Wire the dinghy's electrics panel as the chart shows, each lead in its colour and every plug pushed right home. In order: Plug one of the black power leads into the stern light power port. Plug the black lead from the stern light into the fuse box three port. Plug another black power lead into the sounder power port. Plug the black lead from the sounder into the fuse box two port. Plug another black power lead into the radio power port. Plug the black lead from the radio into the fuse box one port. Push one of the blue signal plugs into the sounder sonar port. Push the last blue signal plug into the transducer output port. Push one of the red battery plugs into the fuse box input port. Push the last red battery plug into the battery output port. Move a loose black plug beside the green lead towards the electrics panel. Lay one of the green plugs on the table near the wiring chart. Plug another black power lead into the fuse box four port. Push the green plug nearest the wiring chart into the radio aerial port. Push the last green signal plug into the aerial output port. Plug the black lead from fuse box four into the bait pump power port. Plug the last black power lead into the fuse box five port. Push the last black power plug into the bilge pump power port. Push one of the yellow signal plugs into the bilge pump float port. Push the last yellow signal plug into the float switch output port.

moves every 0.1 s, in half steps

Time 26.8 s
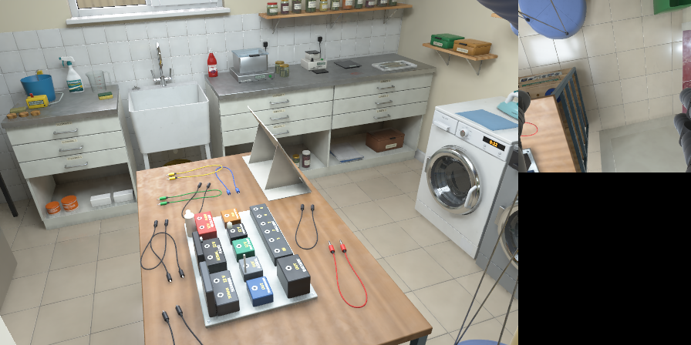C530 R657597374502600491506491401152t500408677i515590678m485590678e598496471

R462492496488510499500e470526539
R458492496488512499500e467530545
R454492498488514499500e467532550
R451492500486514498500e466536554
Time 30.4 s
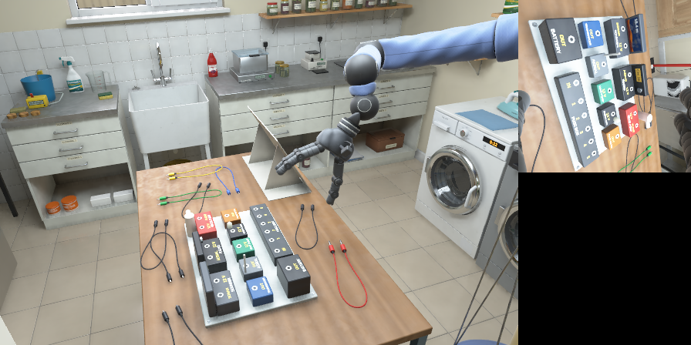C530 R531644485441578481420440503152t500408677i515590678m485590678e603583606

R494522570504516503500
R497518562504514503500
R498514555504512505500
R499512547504510503500e527514527
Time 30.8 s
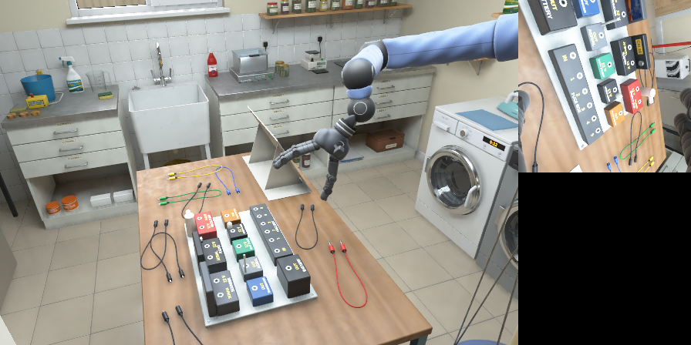C530 R530648500437577489422438510152t500408677i515590678m485590678e610585613

R500512540503508501500
R500508531503508501500
R501504524502506504500
R503502516501504502500
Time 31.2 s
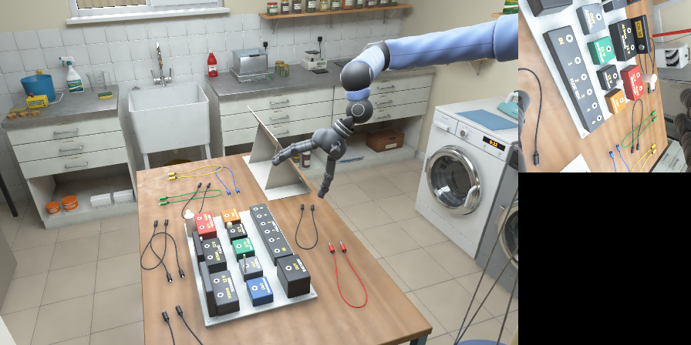C530 R529650507436576493423437513152t500408677i515590678m485590678e613586617

R504500509
hold
hold
hold
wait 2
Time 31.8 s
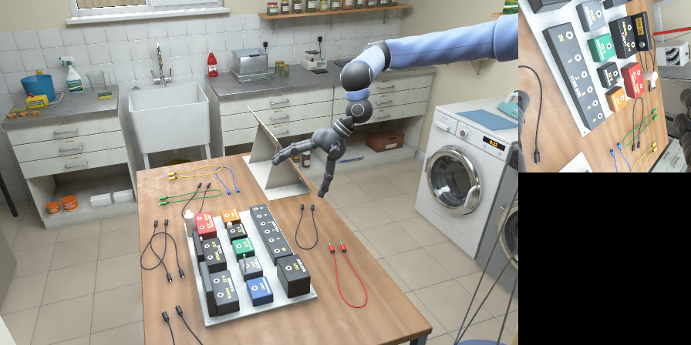C530 R529651508436577493423437513152t500408677i515590678m485590678e614586618

R505494496
R506494495
hold
R504496498
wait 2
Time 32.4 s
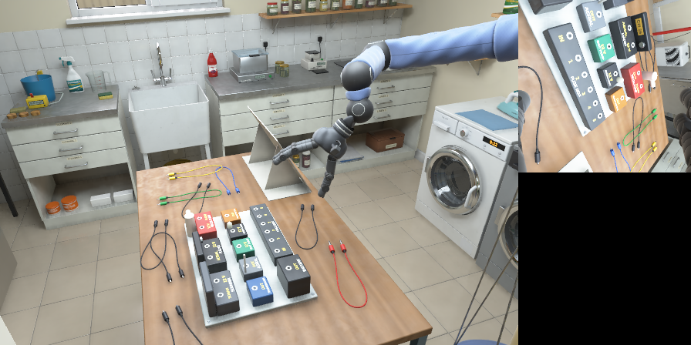C530 R530650507436577493423437513152t500408677i515590678m485590678e614586618

R510512515501500497500t500508500i500492500m500492500
R516532537503500492500t500512500i500488500m500488500
R523550560503500487500t500511500i500489500m500489500
R529562577504502480500t500509499i500490499m500490499
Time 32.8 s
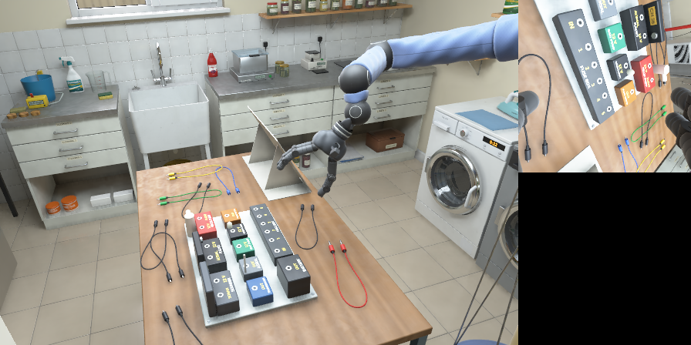C530 R532657515441580495420441512137t500419677i515579679m485579679e619587623

R532570584504502476500t500507500i500489500m500489500
R532570583505500473500t500506500i500489500m500489500
R532570583505500469500t500506500i500488500m500488500
R534570583505500469500t500507500i500489500m500489500e528494526
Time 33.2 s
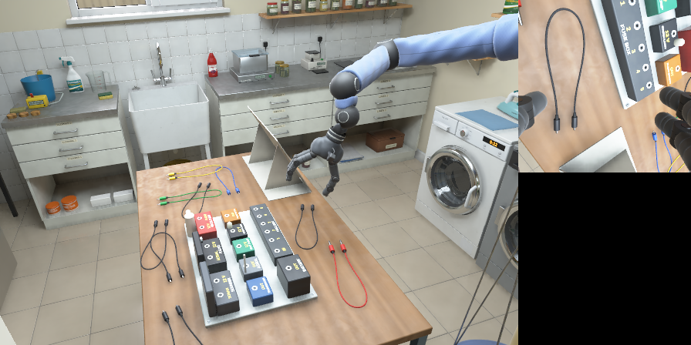C530 R539674534458591497410459511117t500427677i515566678m485566678e628588630

R533570586505502469500t500507500i500489500m500489500
R531568585506502471500t500508500i500488500m500488500
R530566583506500475500t500508500i500488500m500488500
R529562577504500480500t500509499i500488497m500488497
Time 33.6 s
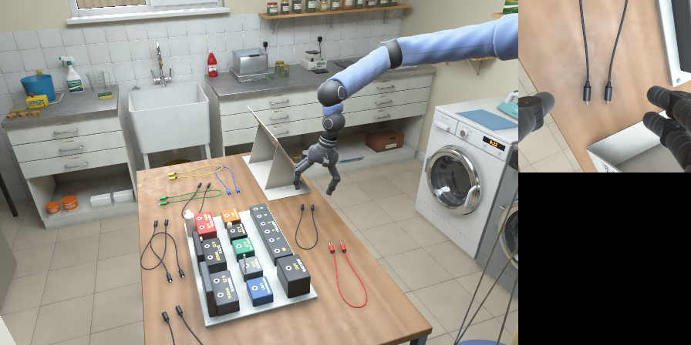C530 R547690554478598501403479511094t500436677i515553678m485553678e633588635

R525548559504500485500t500509499i500488491m500488491
R518530540502500490500t500510500i500488486m500488486
R509512518t500509500i500488485m500488485
Rt500512494i500489490m500489490
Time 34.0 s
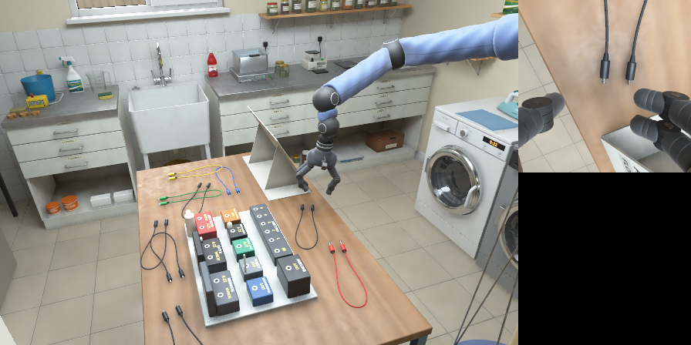C530 R550699564486599501402486511066t500447677i515536665m485536665e636589637

Rt500512489i500490495m500490495
Rt500512485i500491498m500491498
Rt500512487i500494499m500494499
Rt500510492i500496500m500496500
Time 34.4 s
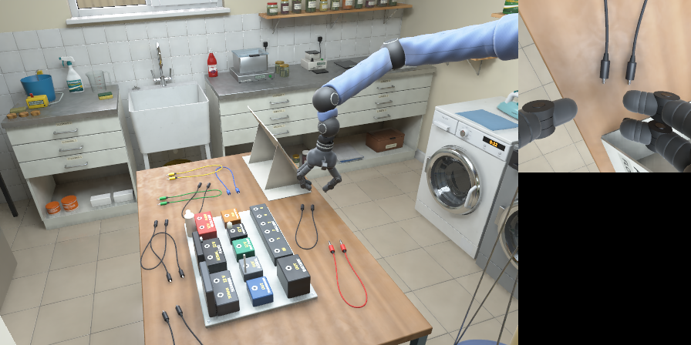C530 R550699564486599502402486511040t500463662i515525660m485525660e636589636

Rt500508497
Rt500506499
Rt500505500
Rt500504500
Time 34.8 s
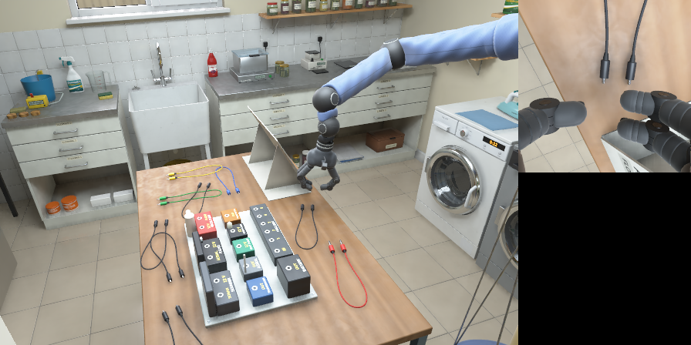C530 R550699564486599502402486511029t500472658i515524660m485524660e636589636

Rt500505499i500498499m500498499
Rt500501500i500499500m500499500
Rt500502499i500497499m500497499
Rt500500501i500501500m500501500
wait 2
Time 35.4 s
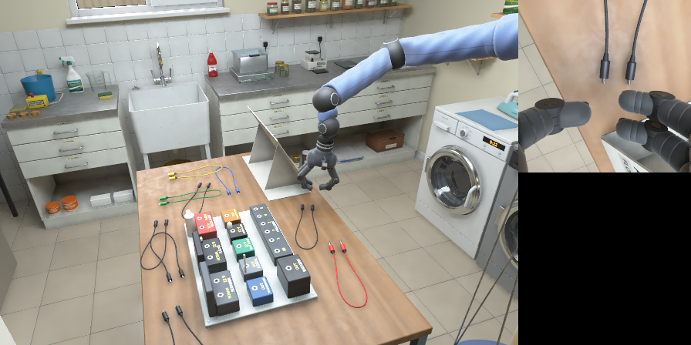C530 R550699564486599502402486511025t500476658i515523660m485523660e636589636

R498516483499500494500
R495536467498502487500e459520462
R490546458499502485500e446510453
R490544456497500486500e448508452
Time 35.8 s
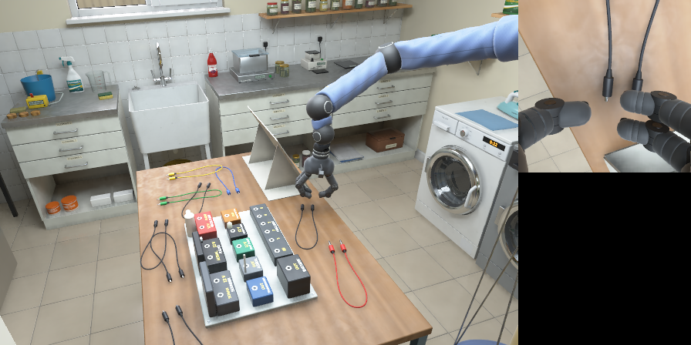C530 R549706558494600501401494512026t500476659i515524660m485524660e628591630

R496536469497500490500
R501528484499500494500
R502520495
R503516496
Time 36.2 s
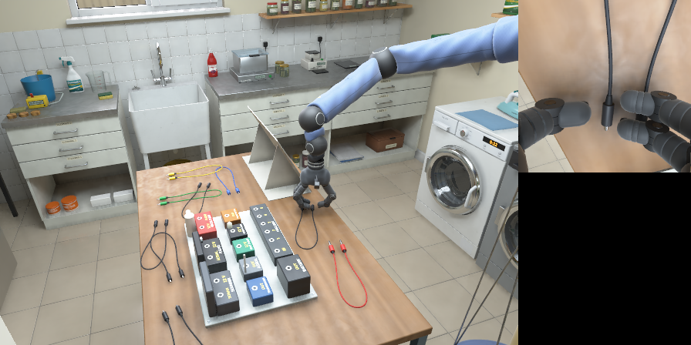C530 R548714554500600500401500512026t500476659i515524660m485524660e623594624

R505514497
R509512496
R516508497
R521506497
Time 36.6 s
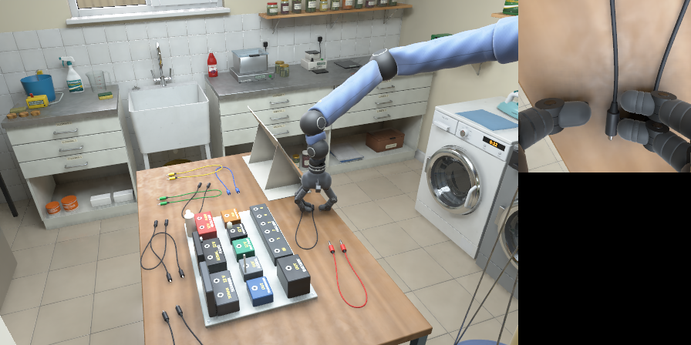C530 R550717553500600500401500512025t500476659i515524660m485524660e624596624

R519506497
R517510498
R511510499m500500501
hold
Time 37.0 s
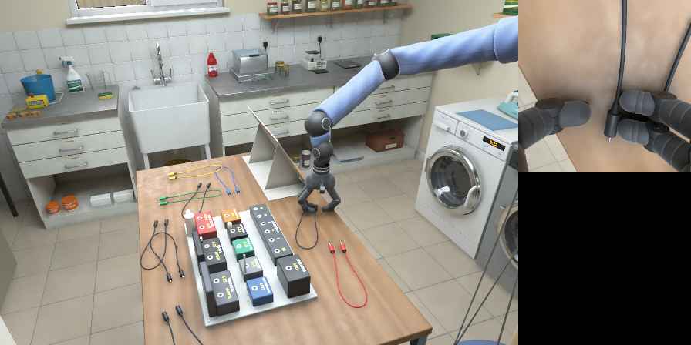C530 R552718553498600500401498512025t500476659i515524660m485523659e625596625

R504508498m500500502
hold
R504506498
Rm500502503
